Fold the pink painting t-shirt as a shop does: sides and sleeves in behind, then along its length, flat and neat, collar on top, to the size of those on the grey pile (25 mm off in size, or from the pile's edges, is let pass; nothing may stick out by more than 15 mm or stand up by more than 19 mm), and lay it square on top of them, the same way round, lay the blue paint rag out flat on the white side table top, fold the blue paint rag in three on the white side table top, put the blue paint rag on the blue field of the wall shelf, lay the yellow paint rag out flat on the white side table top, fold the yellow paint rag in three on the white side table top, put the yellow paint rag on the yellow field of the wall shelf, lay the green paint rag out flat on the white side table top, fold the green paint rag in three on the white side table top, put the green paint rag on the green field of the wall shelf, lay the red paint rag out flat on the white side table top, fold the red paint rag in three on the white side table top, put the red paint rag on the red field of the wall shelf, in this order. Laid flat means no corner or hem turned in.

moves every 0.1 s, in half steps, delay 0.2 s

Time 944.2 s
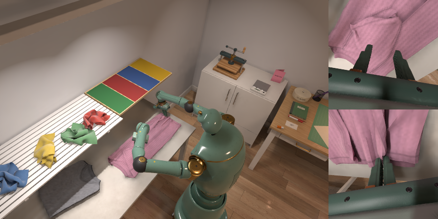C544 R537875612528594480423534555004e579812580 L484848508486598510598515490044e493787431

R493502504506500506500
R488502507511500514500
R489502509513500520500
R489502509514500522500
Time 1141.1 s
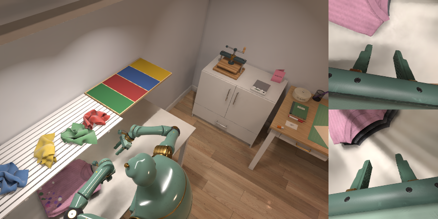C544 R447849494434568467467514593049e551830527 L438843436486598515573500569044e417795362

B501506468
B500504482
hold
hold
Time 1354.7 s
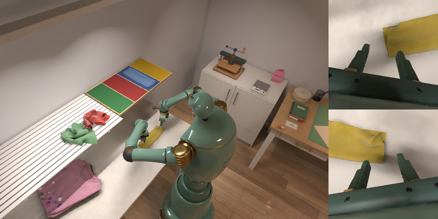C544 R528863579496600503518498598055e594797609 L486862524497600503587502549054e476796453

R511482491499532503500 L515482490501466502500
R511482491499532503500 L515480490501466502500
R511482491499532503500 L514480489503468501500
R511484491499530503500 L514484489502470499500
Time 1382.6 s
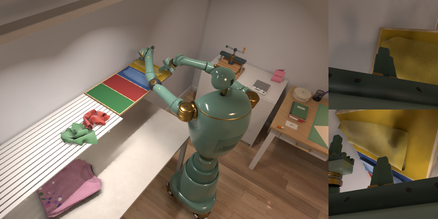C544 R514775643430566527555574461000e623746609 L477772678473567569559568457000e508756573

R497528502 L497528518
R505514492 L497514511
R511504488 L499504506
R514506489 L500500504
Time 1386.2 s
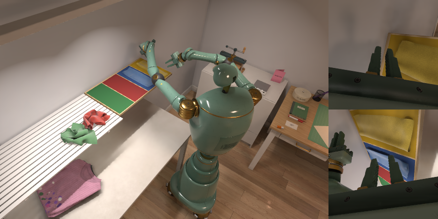C544 R528753635430566528554575462021e638730615 L478756677473567569559569457011e513743574

R502466499e498476497 L502464499e514462500
R502468499e498478497 L502468499e513464502
R502470499e498478497 L501470497e512466500
R499464498e497470495 L500464500e515456502
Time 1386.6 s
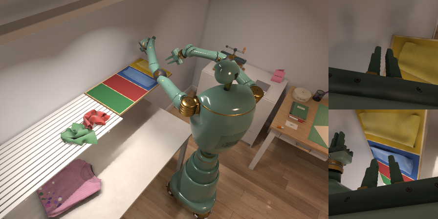C544 R528746635430566528554575462021e638724614 L478749677473567569559569457011e516736575

R499464498e497472495 L500462500e515454502
R501470497e498478497 L502468499e513462502
R502468499e498476497 L502468499e513460502
R501462502e497472495 L500464500e518450503
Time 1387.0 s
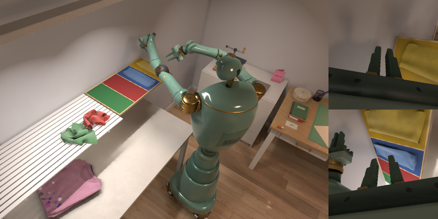C544 R528740635430565528554575462021e638720613 L478742677472567569559569457011e519728575

R500462500e497472495 L500462500e521444503
R502460499e497470495 L502458499e524438504
R502458499e497468495 L501456497e520438502
R502456499e497466495 L501454497e513446499
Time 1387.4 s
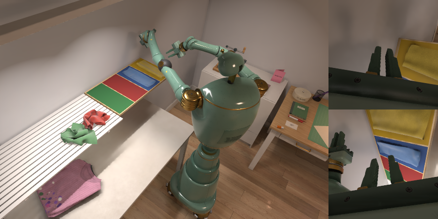C544 R528731635430566528554575462021e637712612 L478734677473567569559569457011e524714576

R499454498e495468496 L501450497e508452497
R499458498e495470496 L502452496501500502500e503456498
R500466500e495478496 L501458497e503464498
R502476499e496486498 L501470497e496476498
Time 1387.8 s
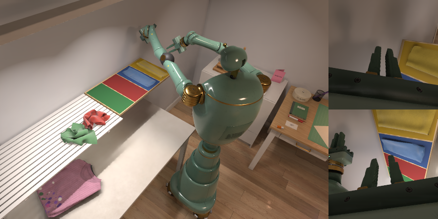C544 R528722635430566528554575462021e636705611 L479723677472566570558569458011e525703575

R502486499e497496499 L502484499e496490500
R500496500
hold
hold
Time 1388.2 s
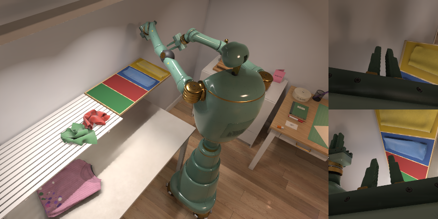C544 R528718635430566528554575462021e636704611 L479719676472566570558569458011e525699575

hold
hold
B499501501
B498503504
B495507508
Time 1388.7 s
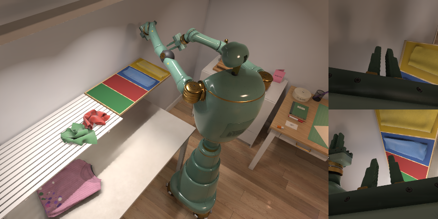C544 R528718635430565528554575462021e635704610 L478719676472566570558569458011e525700575

B492511512
B489515517
B487518521
B485521524
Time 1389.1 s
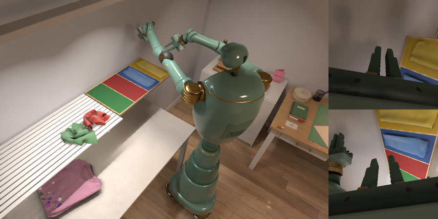C544 R524719631429565526555575463021e631704608 L473720671470566569559569459011e522700570

B483524527
B480527530
B478529534
B477531536
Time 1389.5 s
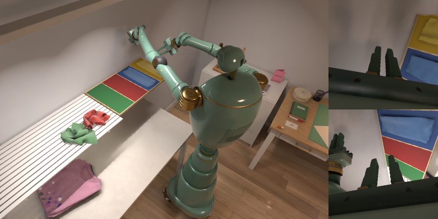C544 R509719614427565521558575467021e618704600 L456719650465566567562569463011e512700553

B475533538
B474534539
B474535541
B473536542
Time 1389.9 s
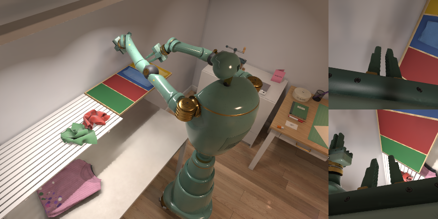C544 R490719587426566513561575473021e600704585 L433719617458566562566569470011e499700527

B473536542
B472537543
B473536541
B473536540
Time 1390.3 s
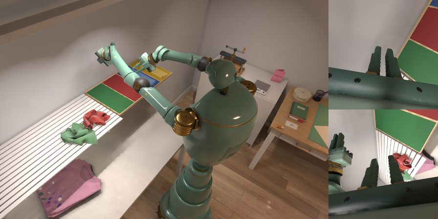C544 R471719554425566503564575481021e581704565 L411720576451566557569569479011e488700495

B474534540
B475533539
B477531536
B479529533
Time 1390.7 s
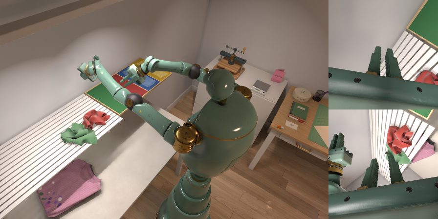C544 R456719514425566493566575491021e562704538 L394719528443566549571569489011e481700455

B480527530
B482524527
B485521524
B488517520
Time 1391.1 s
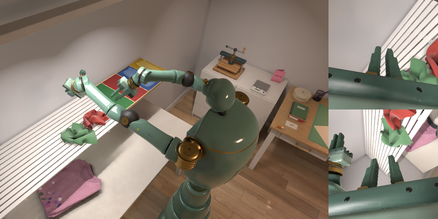C544 R450718488426566486567575497021e554704524 L386719496439566544572569495011e479700435

B489515516
B492511512
B495507508
B498503504
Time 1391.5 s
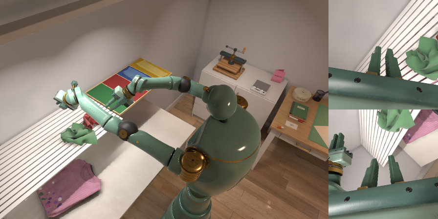C544 R446718467427566481567575501021e547704510 L382719471436566540572569500011e479700416

hold
hold
hold
hold
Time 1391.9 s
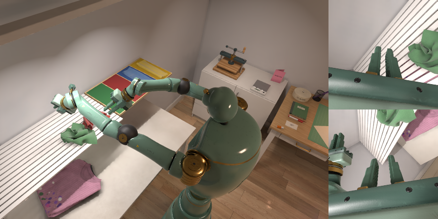C544 R446718465427565480567575502021e547704509 L382719468436566539572569501011e479700414

R511502503504498502504 L508502495501500502505
R522508512507494503500 L517508494500502504500
R528514523509492506500 L527516490500502507506
R543518535515488509500 L541522486500504512500
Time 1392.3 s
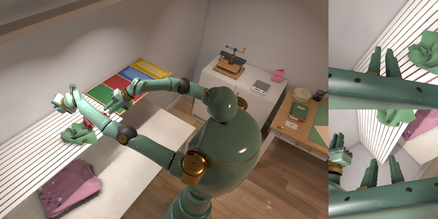C544 R447719465426565481566575504025e548705512 L383720468435565539571570501016e476710410

R559522541519484512500 L552528482501506516504
R568522545522482512500 L559530477502506518500
R571524545523482514504 L560532475501506516504
R570524548523480514500 L558532476499506517500
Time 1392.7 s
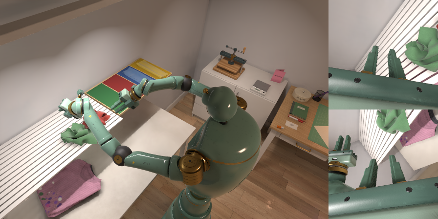C544 R457723473423561481558579519025e557711528 L392725465430559541564577499021e475732397

R568524549522480512504 L556532477499506517504
R568526549522480512500 L559532477501508516500
R567528548523480514500 L559534477502508518504
R564528545523482514500 L557536478502506518500
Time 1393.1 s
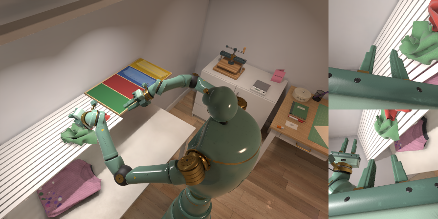C544 R471728483420557480547580538031e568716539 L403731460426550544555584497029e477744386

R559530541523482514500 L551538480501506516500
R548532536523480514500 L543540485501506516500
R541534531523480514505e564518524 L536542494501506516504
R537534526525480513500 L534546498501506516500
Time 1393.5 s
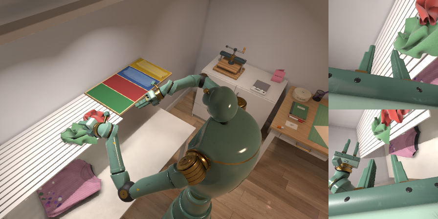C544 R486735493417551478530575559031e588725551 L416740455422539549542591495033e485756370

R535534523523482514500 L533548496499504517500
R534534521523482514497 L535546495501504516500
R534534521523480514500 L535544495501506516504
R535534523523480514500 L533546496501506516500
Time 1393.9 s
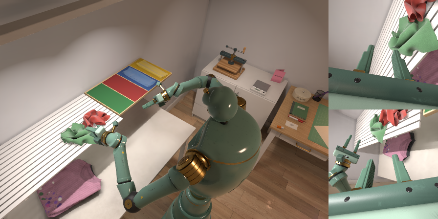C544 R493742499415546474514567573036e598727554 L422749454419530551531595494037e491762365

R535534523523482514500 L534546498501506516500
R537536522524482516500 L536546497501504516500
R537536522524480516500 L535544495500504514503
R534536521523480514500 L528544496501504513500
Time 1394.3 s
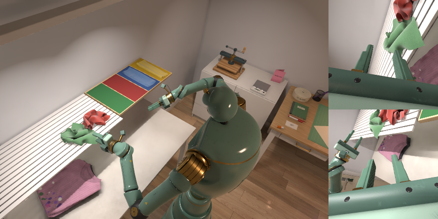C544 R502751504414541469494551586033e614730556 L431760453419518555518598493041e501769357

R531534519523480514500 L522542498500504512500
R525532517523480514500 L513544499500502507500
R521528515523480514500 L506542501
R518528514523482514500 L501542502
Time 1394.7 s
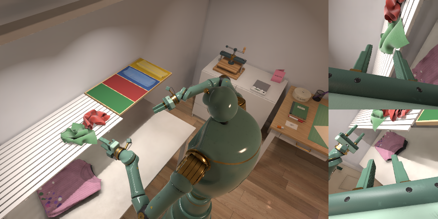C544 R509758509415537463476533591033e622727557 L436770453419511558508599493044e509774355

R517526513520484513500 L499536503
R517526516523484514500e474418507 L499538503
R517526520523482514500e473432503 L501540502e509508506
R516524514518484510500 L500534500
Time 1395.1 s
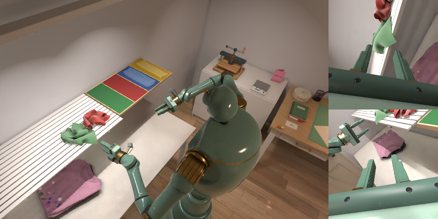C544 R513764512416534458461515591033e621714558 L437779453419510558508599493044e513778357

R514520508513488506500 L500522500
R509512504509494504500 L502512499
L502504499
hold
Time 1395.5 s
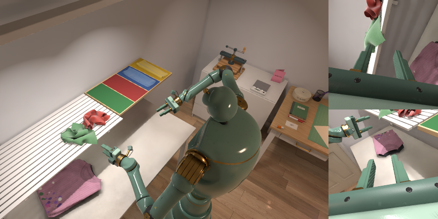C544 R516769515418534454451500587033e619710558 L437785454419510558508599493044e514779358

hold
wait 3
L497500499
hold
hold
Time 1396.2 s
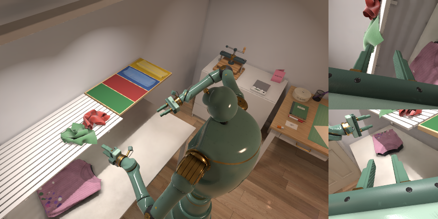C544 R516769515418534454451499587033e619710558 L437786454419510558508599493044e514779358

hold
L479500520500500500496
L459502540
L451502542
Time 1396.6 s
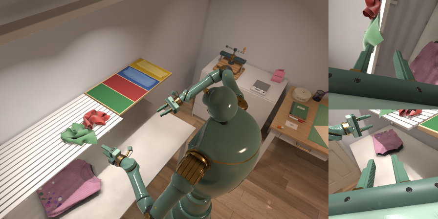C544 R516769515418534454451499587033e619710558 L436786454419511557508599493044e513779360

L456500535
L469498522
L481496512500502500496
L492484505
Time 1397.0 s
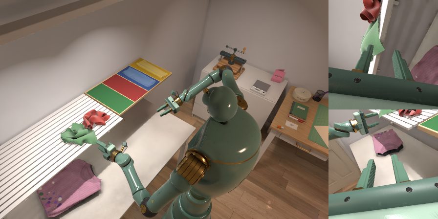C544 R516769515418534454451499587033e619710558 L426786463419510557508599493040e507778370

L497470502500500500492
L498464501
L499466503500500500497
L495476503
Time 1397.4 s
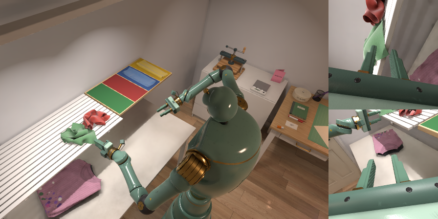C544 R516769515418534454451499587033e619710558 L424782464419510558508599493028e504776370

L490490506500500500497
L488498507
L489500509
hold
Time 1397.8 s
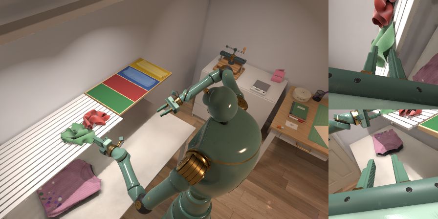C544 R516769515418534454451499587033e619710558 L423778465419510558508599493022e502774370

hold
L502500499
hold
L500500500500500500488
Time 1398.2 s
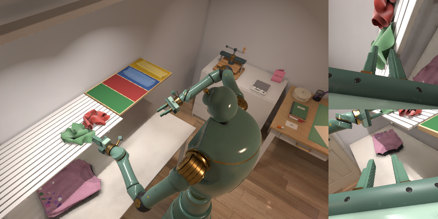C544 R516769515418534454451499587033e619710558 L421778466419510558508599493022e502774372

L501506497
L501510497501498497495
L501510497501498497495
L502504499500500500500
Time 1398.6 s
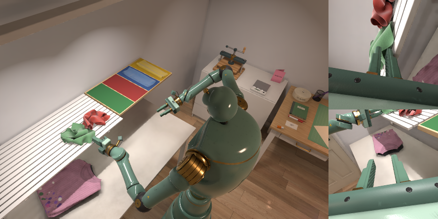C544 R516769515418534454451499587033e619710558 L421779466419511558508599493002e502774372

L503492498
L503482498
L502484499
L502494499
